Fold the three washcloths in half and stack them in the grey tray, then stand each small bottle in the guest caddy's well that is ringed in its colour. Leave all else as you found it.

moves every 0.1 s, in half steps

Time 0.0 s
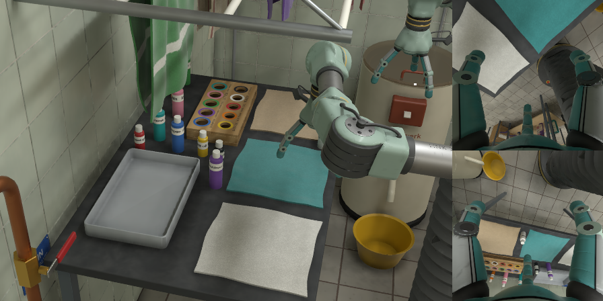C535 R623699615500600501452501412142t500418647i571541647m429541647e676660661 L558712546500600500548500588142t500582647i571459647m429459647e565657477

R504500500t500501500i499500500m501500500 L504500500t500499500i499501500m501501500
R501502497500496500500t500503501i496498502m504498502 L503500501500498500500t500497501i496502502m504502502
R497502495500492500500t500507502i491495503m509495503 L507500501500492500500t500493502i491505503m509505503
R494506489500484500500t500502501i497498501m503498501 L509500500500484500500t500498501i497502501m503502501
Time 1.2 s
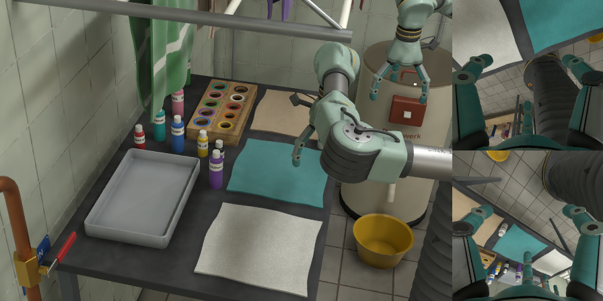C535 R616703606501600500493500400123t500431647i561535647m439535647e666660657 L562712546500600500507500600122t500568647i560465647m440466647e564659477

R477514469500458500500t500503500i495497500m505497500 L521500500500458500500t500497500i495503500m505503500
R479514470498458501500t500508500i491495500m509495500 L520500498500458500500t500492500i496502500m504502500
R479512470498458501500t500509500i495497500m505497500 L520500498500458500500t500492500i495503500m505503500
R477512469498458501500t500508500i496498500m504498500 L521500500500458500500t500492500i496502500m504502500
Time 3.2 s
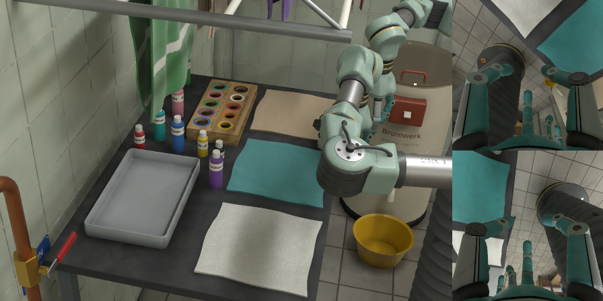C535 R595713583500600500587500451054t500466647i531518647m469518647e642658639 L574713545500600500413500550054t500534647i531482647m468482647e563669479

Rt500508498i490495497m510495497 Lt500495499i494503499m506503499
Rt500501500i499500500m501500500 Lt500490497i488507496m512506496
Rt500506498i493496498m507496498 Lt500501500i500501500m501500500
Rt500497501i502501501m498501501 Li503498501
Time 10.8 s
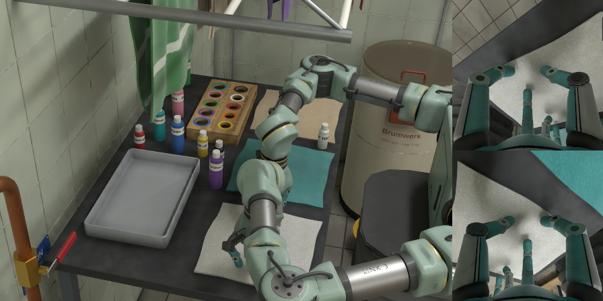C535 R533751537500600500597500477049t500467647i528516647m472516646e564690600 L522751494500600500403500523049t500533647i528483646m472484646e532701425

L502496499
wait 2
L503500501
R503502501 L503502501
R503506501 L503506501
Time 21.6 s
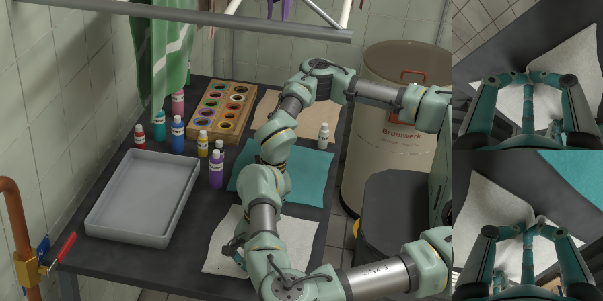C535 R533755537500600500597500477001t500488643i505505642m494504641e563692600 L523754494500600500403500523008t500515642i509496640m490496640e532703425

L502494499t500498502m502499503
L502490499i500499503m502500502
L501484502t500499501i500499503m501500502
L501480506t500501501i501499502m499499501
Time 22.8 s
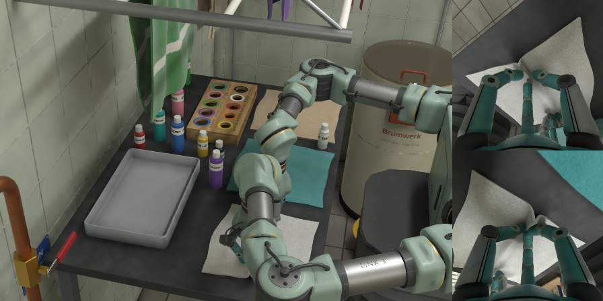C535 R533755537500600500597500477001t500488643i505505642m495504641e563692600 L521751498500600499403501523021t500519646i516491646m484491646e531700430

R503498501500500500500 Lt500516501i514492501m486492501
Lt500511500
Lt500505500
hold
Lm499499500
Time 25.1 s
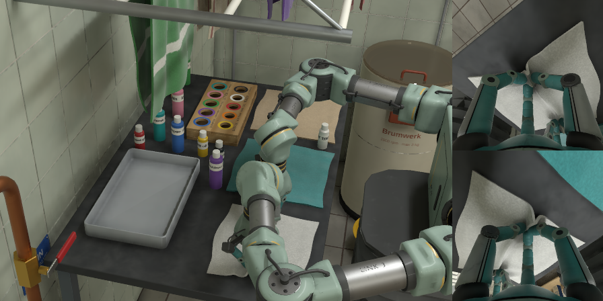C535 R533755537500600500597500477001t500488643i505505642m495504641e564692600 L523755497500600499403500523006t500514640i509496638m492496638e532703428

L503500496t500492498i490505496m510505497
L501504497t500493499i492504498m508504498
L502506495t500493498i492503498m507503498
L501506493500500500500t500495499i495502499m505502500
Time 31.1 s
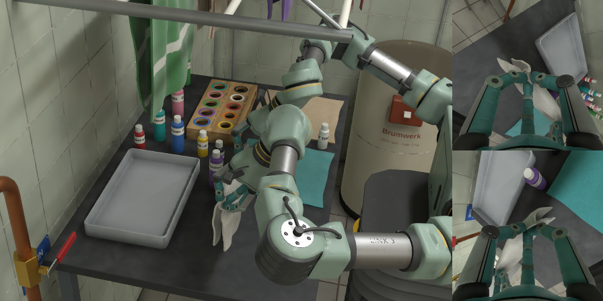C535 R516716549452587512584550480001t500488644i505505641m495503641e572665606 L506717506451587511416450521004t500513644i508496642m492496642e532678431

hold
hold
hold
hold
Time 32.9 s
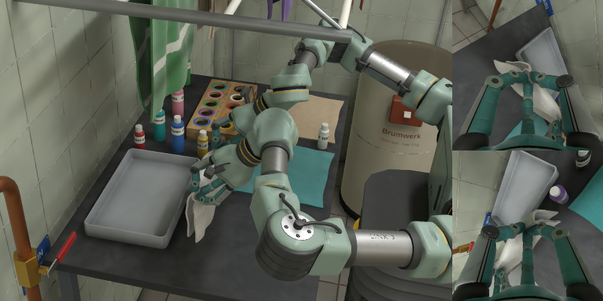C535 R501714552437576515574565482001t500488644i505505641m495503641e571668605 L491714510437576515426435518004t500513644i508497642m492497642e532676432

R446496522506500524500 L445496525506502524500e498496513
R445496525505500522500 L445496525506502524500e498494517
R446498527505500522500 L447498529505500522500e497494520
R447500529504500520500 L447498529506500519500e496494527
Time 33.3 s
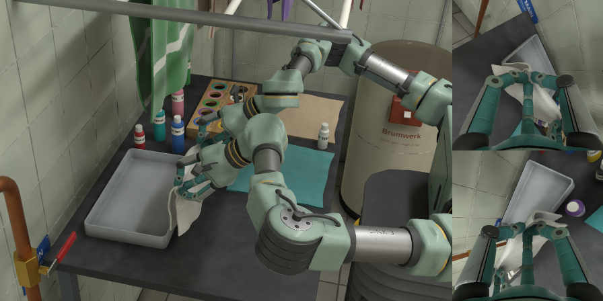C535 R492714556429568517566573484001t500488644i505505641m495503641e570671606 L482714514428568517434426516004t500513644i508497642m492497642e531675435

R448502530504500520500e497516504 L448502530506500519500i474514478e496502530
R449504532503500519500e497516504 L448504530506500519500e495504532
R450508534503500519500e497520504 L451506531503500519500m527514478e494506535
R450508534503500519500e496520502 L451508531503500519500e495502537
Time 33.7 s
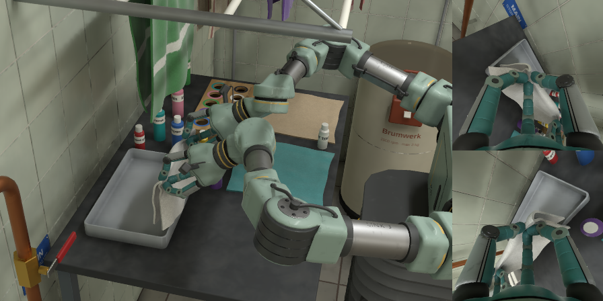C535 R483714561422560519558580486001t500488644i505504641m495503641e570673607 L473715519422560519442420513004t500513644i508497642m492497642e531674439

R452512533505500518500e495518498 L452508533503502519500t500476484e494504540
R451510531505500518500e494520497 L450510534505500518500e493512538
R450510529505500518500e491526496 L451510531505500518500e493514542
R450510529504500516500e492520493 L450512529504500516500e493518542
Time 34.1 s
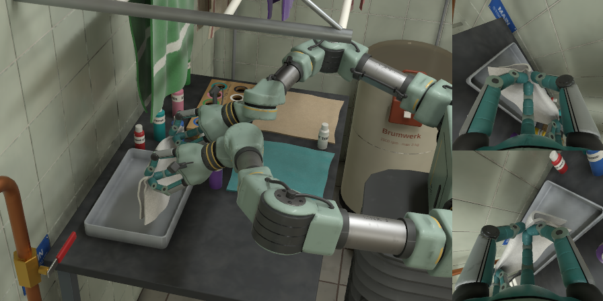C535 R474716566417552520550586488001t500487644i505504641m495503641e570676607 L464716525417552520450414512004t500513644i508497642m492497642e530675445

R448512530503500514500e490520490 L448510530503500514500e494518544
R448510530 L447510529e495522546
R447510529501500506500 L447508529501500506500e497518549
R446508527500500504500m524487480 L447510524501500506500e499514548
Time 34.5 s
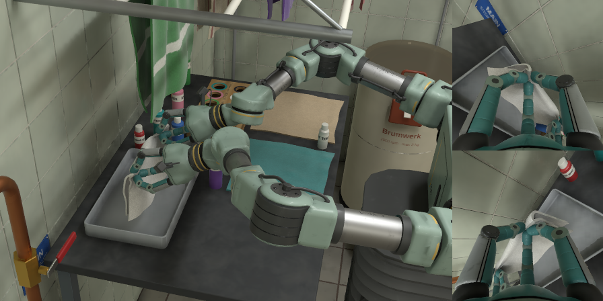C535 R466718571414547521545589489001t500487644i505504641m495503641e568678606 L456718530414547521455412511004t500513644i508497642m492497642e529677452

R447508524500500504500 L447508524
R446508522 L446510522
R446510522503500505500 L446510522502500504500
R446512522 L445510521502500504500
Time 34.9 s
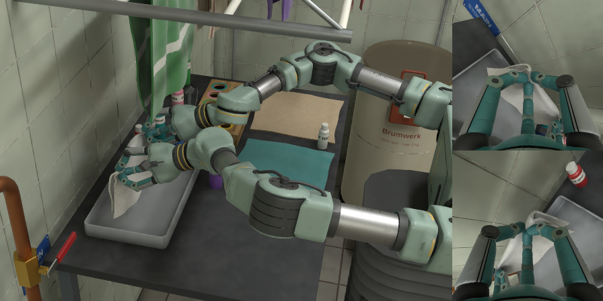C535 R457720575413545521544589489001t500487644i505504641m495502641e566683602 L446720534413545521456411510004t500513644i508497642m492497642e529680459

R447510520503500505500 L447508520
R450508518500500504500 L451508515500500504500
R461506512 L462506514
R473504510 L473504508502500504500
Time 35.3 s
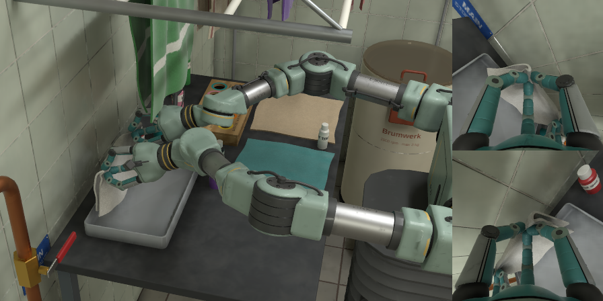C535 R448722578412543521542590490001t500487644i505504641m495502641e563687598 L438722537412543521458410510004t500513644i508497642m492497642e530685467

R485500506 L484500504
R495498503501500502500i476485479
hold
hold
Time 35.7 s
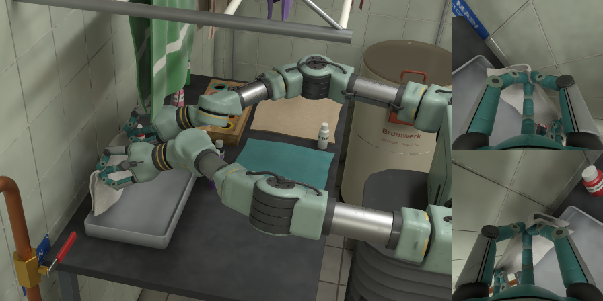C535 R446723579412543521541590490000t500487644i505504641m495502641e562689596 L436723538412543521458410509004t500513644i508497642m492497642e530687469

hold
hold
hold
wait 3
R505498497 L507498496
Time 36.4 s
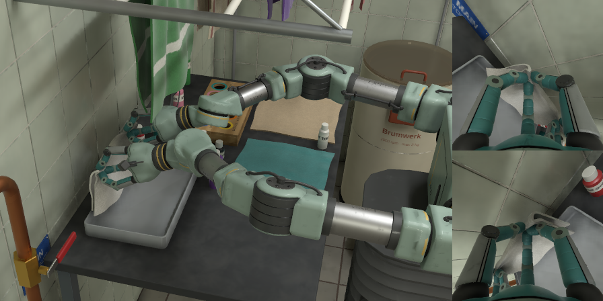C535 R446723579412542521541591490000t500487644i505504641m495502641e562689596 L436722538412543521459409509004t500513644i508497642m492497642e530687469

R510498497499500498500 L512500496499500498500
R518502495499500494500 L519504492498500496500
R523506492498500492500 L525508491496502493500
R527510492499500489500 L529512491497502490500
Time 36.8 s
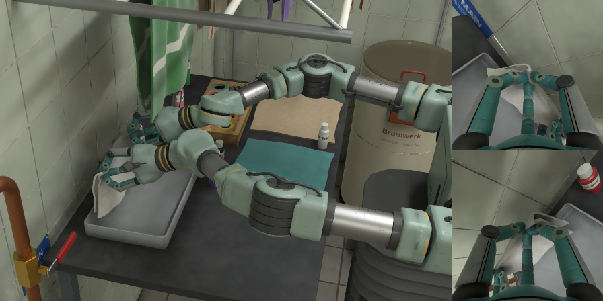C535 R448724578413545521544589489000t500487644i505504641m495502641e562688597 L438724537413545521456411511004t500513644i508497642m492497642e530686467

R529514491498500488500 L531516490495500487500
R529516491496500484500 L531518490496500484500
R529520491495500482500 L529522491495500482500
R527522492496500480500 L527522492494500481500
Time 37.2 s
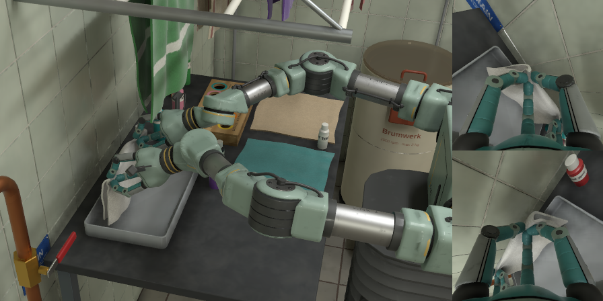C535 R452727577417553520551585487001t500487644i505504641m495502641e563687599 L442727535417553520449415513004t500513644i508497642m492497642e529685465

R526524493496500480500 L526524493494500481500
R526524493496500480500 L526524493494500481500
R526524493496500480500 L526524493496500480500
R526524493496500480500 L526524493496500480500
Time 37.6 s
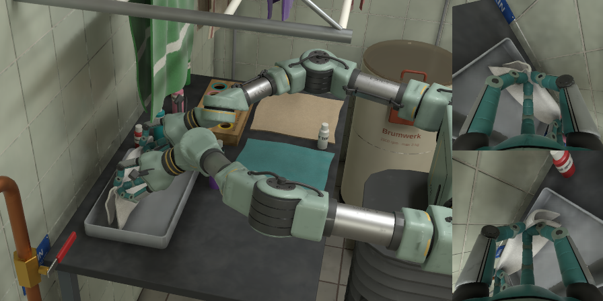C535 R456732576424562519560578485001t500487644i505504641m495503641e563686599 L446732535424562518440421515004t500513644i508497642m492497642e529684465

R526524493496500480500e493496488 L526524493496500480500
R526524493496500480500 L526524493496500480500
R526524493494500481500 L526524493496500480500
R524524494494500481500 L524524494496500480500
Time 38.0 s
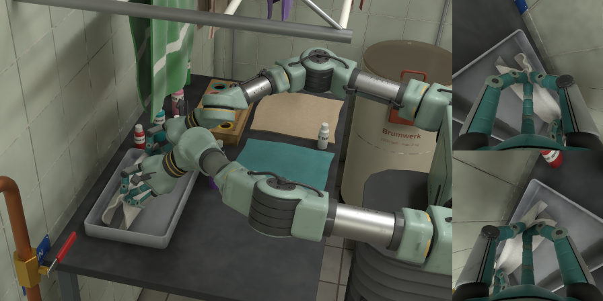C535 R460736575430570517568572484001t500487644i505504641m495503641e563685598 L450736534430569517433428517004t500513644i508497642m492497642e529684465

R524526494494500481500 L524526494494500481500
R526526493495500478500 L524526494494500481500
R526526493495500478500i476484478 L526526493493500479500
R526524493495500478500 L526524493495500478500
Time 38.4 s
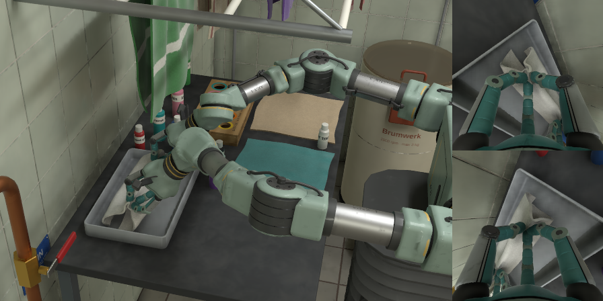C535 R464741574440579514576562481001t500488644i505505642m495503641e562685597 L454741533439578514424438519004t500513644i508496642m492497642e530685466

R526524493495500478500 L526524493495500478500
R526524493495500478500 L526524493494500476500
R527524495495500478500m524486479 L526524493494500476500
R526524493495500478500 L526524493495500478500
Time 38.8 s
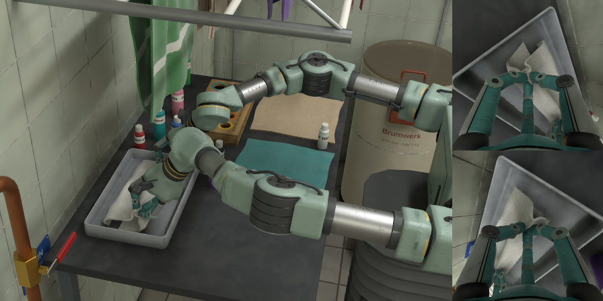C535 R468746573450586512583552480001t500488644i505505642m495503641e562686596 L458746532450586512417448521004t500513644i508496642m492496642e530686468

R524520494495500478500 L526522493496500480500
R519516494495500482500 L521518493498500483500
R516510496498500488500 L515512494498500488500
R510506497 L510506497498500492500
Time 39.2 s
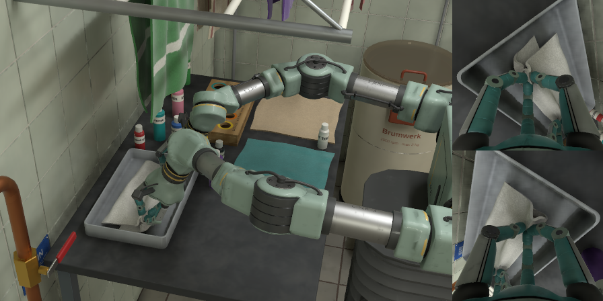C535 R471749573458590510588543479001t500488644i505505642m495503641e561686594 L461749531458590510413456522004t500513644i508496642m492496642e530687470

L508500498
R504500500499500498500
hold
hold
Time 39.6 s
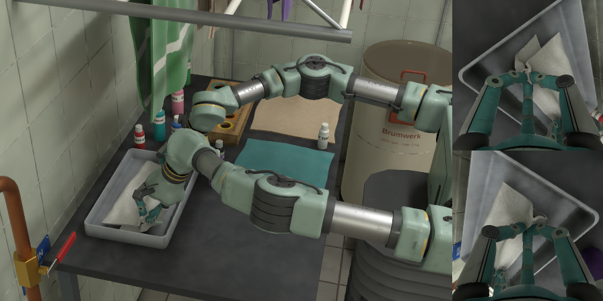C535 R471750573459591510588542479001t500488644i505505642m495503641e560687593 L461750531459591510412458522004t500513644i508496642m492496642e530687471

R504496498
hold
hold
hold
R504496498
hold
R504496498
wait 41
R504496498 L505496497
R505496497501500497500 L507494496499500498500
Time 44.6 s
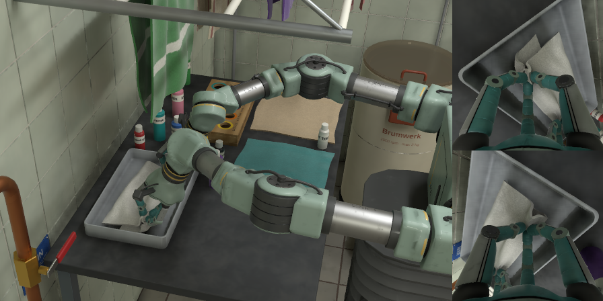C535 R471749572459591510588542478001t500488644i505505642m495503641e561687593 L461749531459591510412458522004t500513644i508496642m492496642e530687471

R509496495500500496500 L513492495500500496500
R511494494499500494500 L517490493498500492500
R512494493498500492500 L520490491498500492500
R512494493498500492500 L522490490497500490500
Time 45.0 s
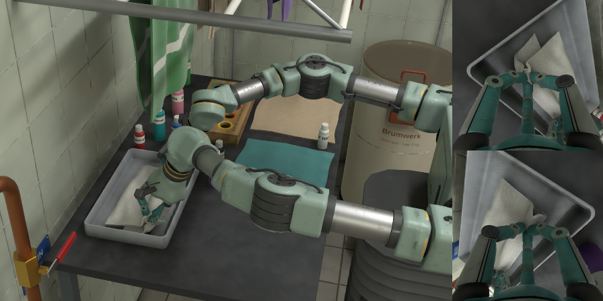C535 R472749572462592509590539478001t500488644i505505642m495503641e560686592 L463748530462592509411461522004t500513644i508496642m492496642e530686470

R513494495498500492500 L522490490498500492500
R513494495498500492500 L522490490499498489500
R513494495500500491500 L520488491500498491500
R512494493498500492500 L520488491499500489500
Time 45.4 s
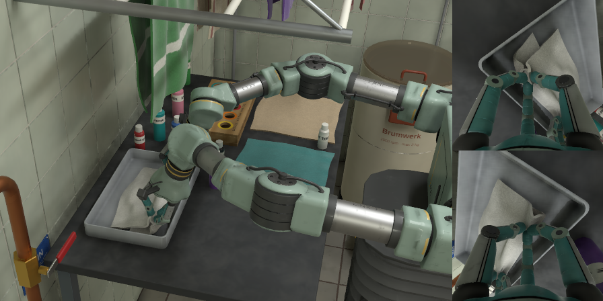C535 R474749571467594508591534478001t500488644i505505642m495503641e560685591 L466747529467594508409466522004t500512644i508496642m492496642e530685469

R511496494498500492500 L519488492498500492500
R510496497499500494500 L515490494
hold
L508496498499500498500
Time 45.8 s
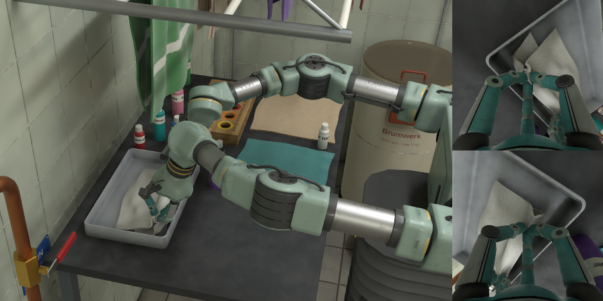C535 R475749571470595508592531478001t500488644i505505642m495503641e559685590 L468746528470595507408469522004t500512644i508496642m492496642e530683468

hold
L504498498
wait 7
L502496499502500504500
R502496499501500502500 L500496500501500506500
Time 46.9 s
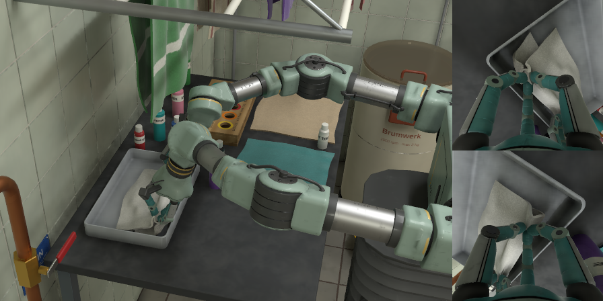C535 R475749570470595508592531478001t500488644i505505642m495503641e559685590 L468746528470595507408469522004t500512644i508496642m492496642e530683469

R498496501500500504500 L496496500502500512500
R496496502502500508500 L494496501504500516500
R495496503502500508500 L492498502506500519500
R495496503502500508500 L490498503506500519500
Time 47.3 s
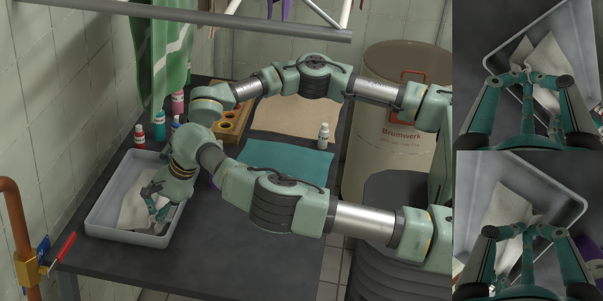C535 R474748571467594508591534478001t500488644i505505642m495503641e560685591 L467746529463592509410462522004t500512644i508496642m492496642e530683466

R495496503502500508500 L490498503505500522500
R495498503501500511500 L488498504505500522500e498502492
R495498503501500511500 L488498504505500522500
R495498503503500510500 L488496504505500522500
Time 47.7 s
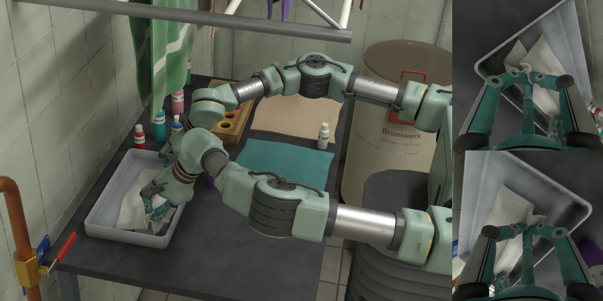C535 R473748571462592509590539478001t500488644i505505642m495503641e560685593 L464746529452587511415451520004t500513644i508496642m492496642e529683463

R493496504502500508500 L488498504504500520500
R493498504502500508500 L488498504506500519500
R493498504502500508500 L488500504506500519500
R493500504502500508500 L487502505507500521500
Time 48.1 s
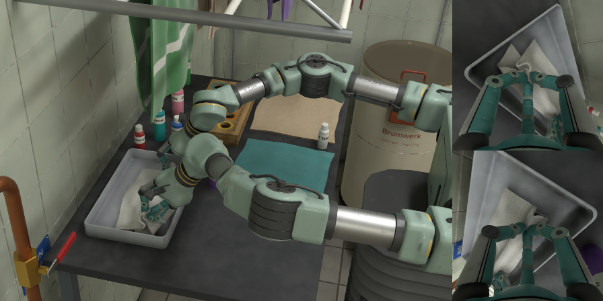C535 R471748572458590510588543479001t500488644i505505642m495503641e561686593 L462746530443581514421441519004t500513644i508496642m492497642e529684461

R493500504502500508500 L487504505505500522500
R493500504502500508500 L487504505505500522500
R491500505502500508500 L487504505505500522500
R493502504502500508500 L488506507505500522500
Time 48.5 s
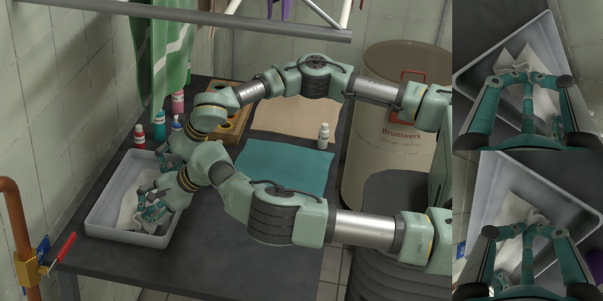C535 R469749573455588511586547479001t500488644i505505642m495503641e561687594 L459747531434573516429432517004t500513644i508497642m492497642e529686460

R496502505502500508500 L489506506505500518500
R497500504501500506500 L493504504503502514500
R499498503 L496500502
hold
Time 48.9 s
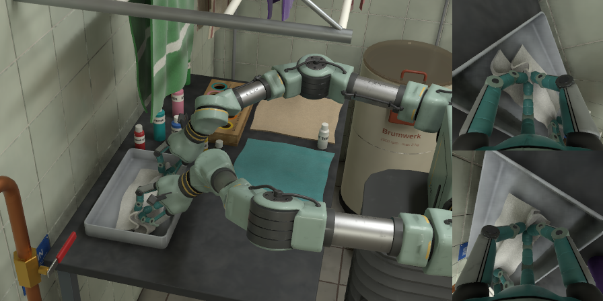C535 R468749574452587512584550480001t500488644i505505642m495503641e561687595 L457748532428567518435426516004t500513644i508497642m492497642e529689460

hold
hold
hold
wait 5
R502494499502500504500 L502494499
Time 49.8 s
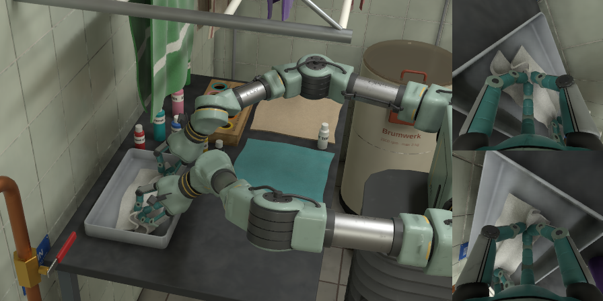C535 R468749574452587512584550480001t500488644i505505642m495503641e561687595 L457748532428567518435425516004t500513644i508497642m492497642e529689460

R502488499502500508500 L500490500
R500480500502500512500 L500482500501498502500
R498474501505500518500 L498474501500498504500
R496468502505500522500 L496468502
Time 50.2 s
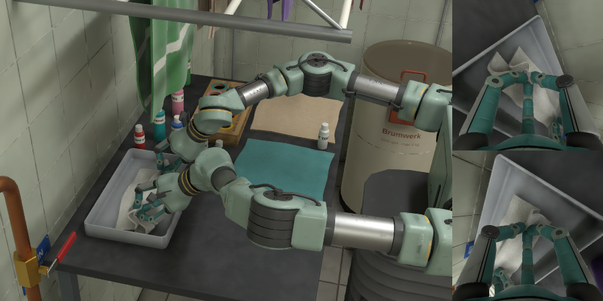C535 R467746574446583513581556481001t500488644i505505642m495503641e562687597 L457746532427566517436425515004t500513644i508497642m492497642e529688460

R494466501506500524500 L494466501501500506500
R492462502505500527500 L492466502
R489462501505500527500 L489464501501500506500
R488460502506500528500 L489462501
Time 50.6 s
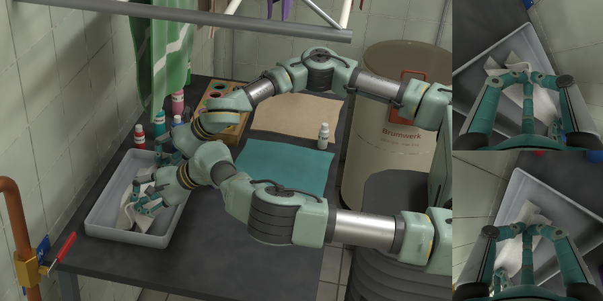C535 R465741574435574516572567482000t500488644i505505641m495502641e564685600 L455741533425564518438423515004t500513644i508497642m492497642e529686460

R488462502508500527500 L488462502501500506500
R488460502508500527500 L488460502501500506500
R486460503507500526500t500524484 L486460503502500508500
R484460504506500524500 L484460504503500510500
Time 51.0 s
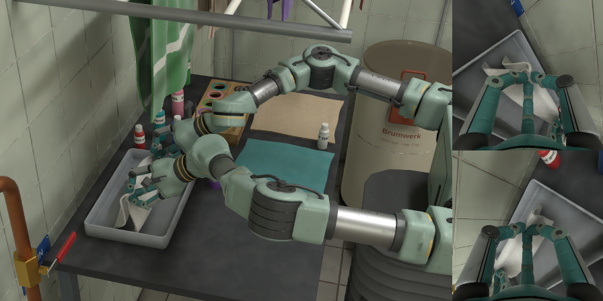C535 R462735575425563519561578485000t500487644i505504641m495502641e565684602 L452735533423561518440421514004t500513644i508497642m492497642e529683461

R482458505505500522500 L482460505503500514500
R481458506504500520500 L481458506504500516500
R480458504503500519500 L480458504505500518500
R478460505505500518500 L478458505505500518500
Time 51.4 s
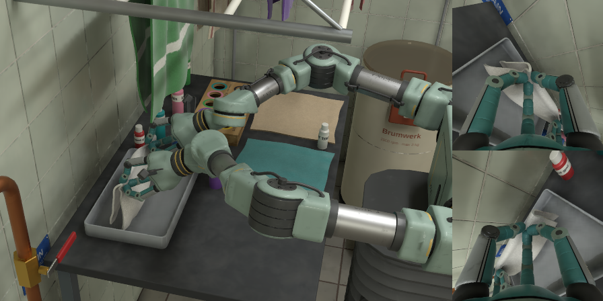C535 R459728576418554520552584487000t500487644i505504641m495502641e565684603 L449729535418554519447416513004t500513644i507497642m492497642e529682462

R476462506505500518500 L473460505505500518500
R472466506505500518500 L470466507505500518500
R468470508504500516500e487508480 L466470509502500517500
R465474510503500514500 L465476510503500514500
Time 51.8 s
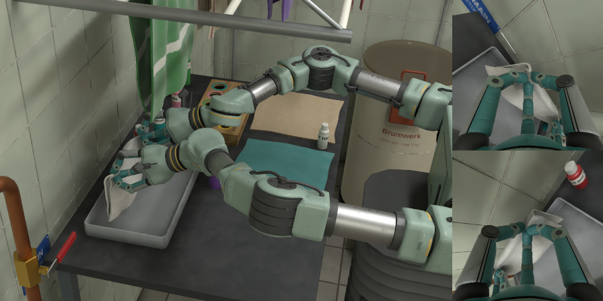C535 R454723577414546521545589489000t500487644i505504641m495502641e565685601 L443723536414546520455411511004t500513644i507497642m492497642e529683463

R460476510502500512500 L462478509502500512500
R460480510502500512500t500525484 L461482508504500512500e504516537
R459484509503500510500 L459484509503500510500e507516542
R460488510503500510500 L459486509503500510500e508514548
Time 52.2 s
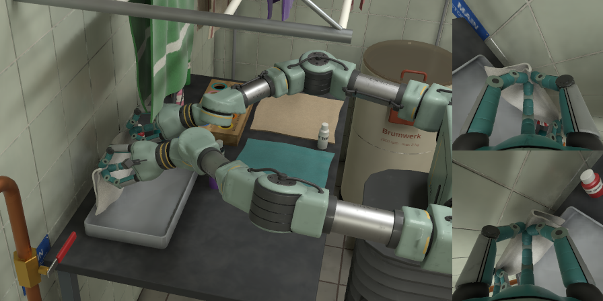C535 R447721579411540522539591491000t500487644i505504641m495502641e563686598 L436721538411541521460409509004t500513644i507497642m492497642e530685468

R464490508502500508500 L464488508502500508500e509514550
R471494509501500506500 L472492506502500508500e506520545
R481494506 L480494504
R490496503 L489496501
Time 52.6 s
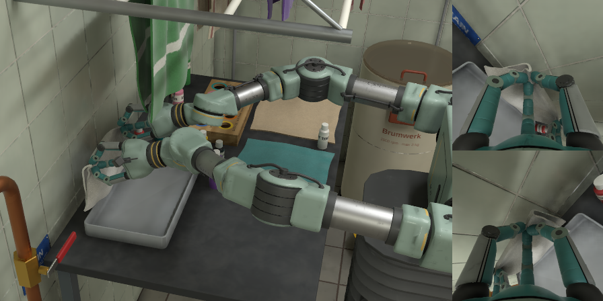C535 R442720581410538522537593491000t500487645i505504641m495502641e561689594 L431720539410538521463407508004t500513644i507497642m492497642e531686473

R496496500501500502500
hold
hold
R504496498
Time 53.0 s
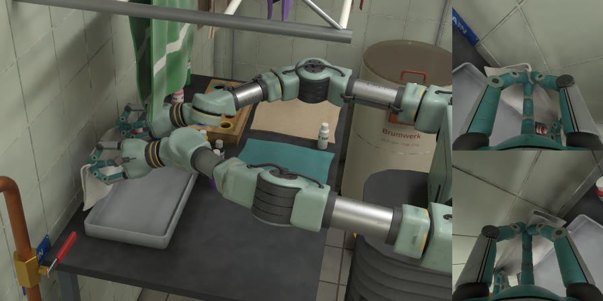C535 R441720581410537522536593491000t500487645i505504641m495502641e560689593 L431720539410538522463407508004t500513644i507497642m492497642e531687475

hold
hold
hold
hold
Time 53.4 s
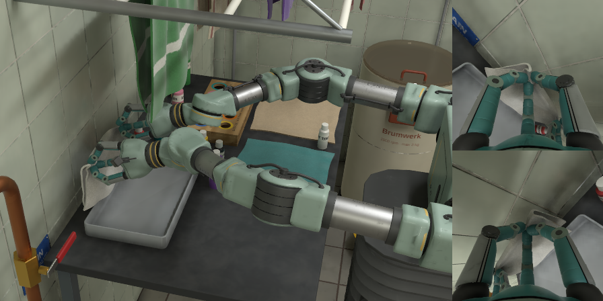C535 R441720581410537522536593491000t500487645i505504641m495502641e560689593 L431720539410537522463407508004t500513644i507497642m492497642e531687475

hold
hold
hold
hold
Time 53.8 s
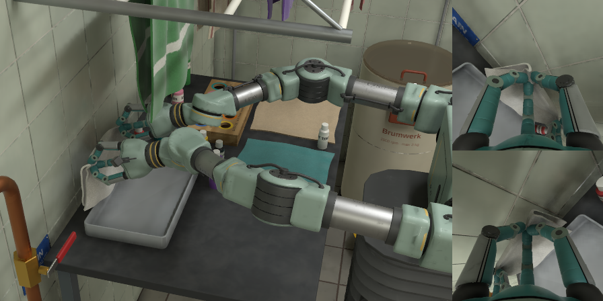C535 R441720581410537522536593491000t500487645i505504641m495502641e560689593 L431720539410538522463407508004t500513644i507497642m492497642e531687475

R504500498 L504500498
R504502498 L504506498
R504508498499500498500 L504516498
R504514498 L505524497498500501500
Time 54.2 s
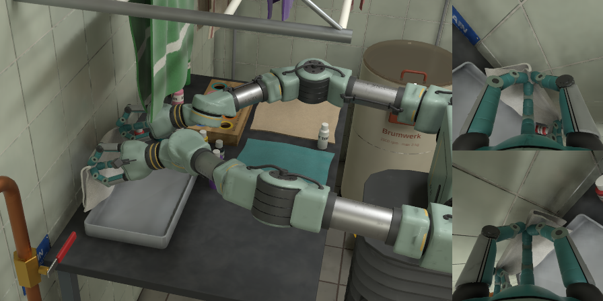C535 R441721581410538522537593491000t500487645i505504641m495502641e560689593 L431722539410538522463407508004t500513644i507497642m492497642e531688475

R504518498500500496500 L504530495
R505522497500500496500 L506532494
R507522496499500494500 L509534495
R512524496498500492500 L515534494499500498500
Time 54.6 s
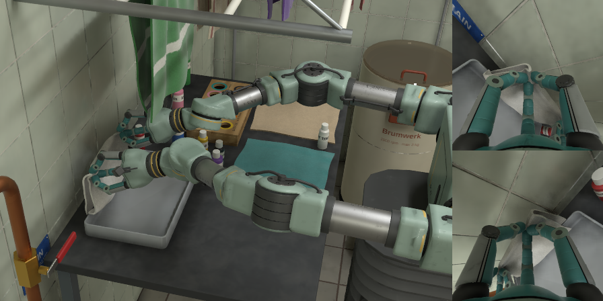C535 R441725580411540522539592491000t500487644i505504641m495502641e560691592 L431727539410538521464407509004t500513644i507497642m492497642e531691475

R519522494497500490500e497510495 L521528493e500502496
R527518492498500488500e503496505 L529522491e497494490
R535514493498500488500 L534516491500500496500e498488483
R536512492498500488500 L537514489e495490482
